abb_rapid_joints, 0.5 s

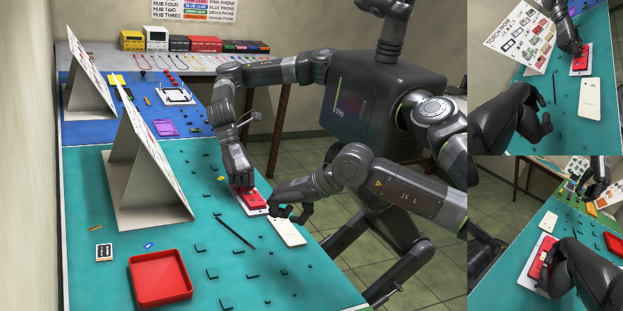R joints 70 41 -83 108 98 -60 -27, 346 -53 24, -23 -2 -97, 0 100 -2, 3, tips 18 33 107, 18 59 108, 6 43 70, -10 41 62, -21 40 56. L joints 53 72 -52 129 80 -60 2, 379 216 108, 0 0 -100, -65 76 0, 4, tips 17 -33 107, 18 -61 108, 6 -43 74, -10 -40 66, -21 -39 59. Torso joints 279. Base. Camera 815 792 634, -39 -79 -47, -92 38 12
T_ROB_R: MoveAbsJ [69.6,40.9,-82.8,107.8,98.1,-60.2,-26.9], vmax, fine, tool0;
T_ROB_R: g_MoveTo 3.1;
T_ROB_R: Set_thumb [17.6,33.0,106.6];
T_ROB_R: Set_index [18.3,58.8,107.5];
T_ROB_R: Set_middle [6.0,43.4,69.6];
T_ROB_R: Set_ring [-10.1,40.6,61.8];
T_ROB_R: Set_little [-21.4,40.0,55.7];
T_ROB_L: MoveAbsJ [53.2,72.2,-51.8,128.6,79.6,-59.7,2.5], vmax, fine, tool0;
T_ROB_L: g_MoveTo 3.8;
T_ROB_L: Set_thumb [17.5,-33.3,106.6];
T_ROB_L: Set_index [17.9,-60.7,108.1];
T_ROB_L: Set_middle [6.3,-43.4,74.1];
T_ROB_L: Set_ring [-9.7,-40.0,65.8];
T_ROB_L: Set_little [-21.5,-39.2,59.4];
Set_torso [278.9];
Set_base [0.0,0.0,0.0];

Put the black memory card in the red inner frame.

T_ROB_R: MoveAbsJ [69.3,40.6,-83.0,107.4,97.8,-59.9,-27.1], vmax, fine, tool0;
T_ROB_R: g_MoveTo 0.3;
T_ROB_R: Set_thumb [17.7,33.9,105.8];
T_ROB_R: Set_index [18.3,56.4,106.5];
T_ROB_R: Set_middle [5.9,43.5,69.6];
T_ROB_R: Set_ring [-10.2,40.0,62.4];
T_ROB_R: Set_little [-21.1,40.0,55.7];
T_ROB_L: Set_thumb [17.5,-33.0,106.5];
T_ROB_L: Set_index [17.3,-60.7,108.0];
T_ROB_L: Set_middle [6.2,-43.4,74.2];
T_ROB_L: Set_ring [-9.8,-40.3,65.6];
T_ROB_L: Set_little [-21.4,-39.3,58.8];
